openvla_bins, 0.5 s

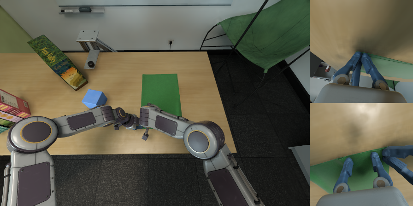R -23 128 675, -1 45 89, -100 -1 0, 43. L -83 128 676, 49 40 78, 1 -89 45, 0. Base. Head 0 63. Camera 1416, 0 -45 -89

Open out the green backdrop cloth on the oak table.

122 125 122 128 128 128 155 129 127 126 128 129 128 1 128 128 128 128 128
